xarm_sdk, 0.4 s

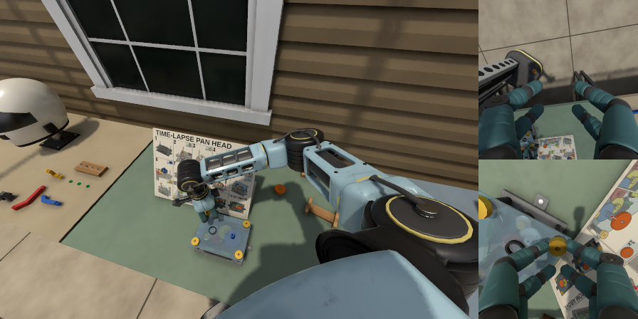R 411 -88 90, -4 -12 -99, 96 -27 -1, 19, tips 19 -18 130, 19 17 130, -19 11 128, -19 -11 128. L 236 472 371, 0 0 -100, 82 57 0, 40, tips 19 28 131, 19 -28 131, -19 -28 131, -19 27 131. Base. Head -30 48. Camera 121 -38 676, 58 -34 -74, -50 -87 0
right.set_servo_cartesian([410.8, -87.7, 89.6, -179.4, 7.3, 74.5])
right.set_gripper_position(142)
right.move_thumb(18.5, -18.1, 130.4)
right.move_index(18.6, 16.7, 130.3)
right.move_middle(-18.6, 10.5, 128.4)
right.move_ring(-18.6, -10.9, 128.3)
left.set_servo_cartesian([236.1, 472.5, 371.3, 179.9, 0.2, 125.0])
left.set_gripper_position(305)
left.move_thumb(18.6, 28.1, 131.1)
left.move_index(18.6, -28.1, 131.3)
left.move_middle(-18.6, -28.1, 131.3)
left.move_ring(-18.6, 27.5, 131.2)
base.move(0.0, 0.0, 0.0)
head.move(-30.0, 48.0)

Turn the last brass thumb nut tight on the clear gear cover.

right.set_servo_cartesian([397.9, -75.4, 89.7, -180.0, 7.4, 16.4])
right.set_gripper_position(21)
right.move_thumb(18.5, -5.8, 126.2)
right.move_index(18.6, -1.5, 123.2)
right.move_middle(-18.6, -1.4, 124.2)
right.move_ring(-18.6, 0.9, 124.1)
left.set_servo_cartesian([236.1, 472.7, 371.2, 179.8, 0.2, 124.9])
left.set_gripper_position(307)
left.move_thumb(18.6, 27.8, 131.2)
left.move_index(18.6, -28.5, 131.3)
left.move_middle(-18.6, -28.5, 131.3)
left.move_ring(-18.6, 28.6, 131.3)
base.move(-0.2, 0.0, 0.0)
